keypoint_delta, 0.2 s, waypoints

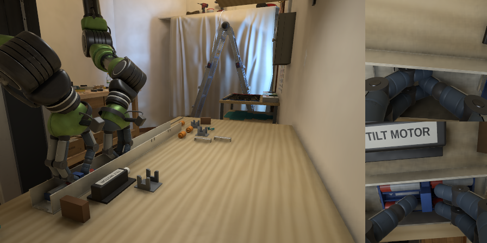R -225 207 412, 0 100 0, -36 0 -93, 19, tips 0 -19 145, 12 18 146, -12 17 147. L -177 229 535, 0 100 -1, -36 -1 -93, 0, tips 0 0 142, 12 -2 144, -12 1 144. Base. Camera 246, 0 22 97, 100 0 0

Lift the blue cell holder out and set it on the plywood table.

R501500500496501492502501506t500504500i500495500m500495500 L500508501497499497501499506t500482488i500513493m500515492 B500500500
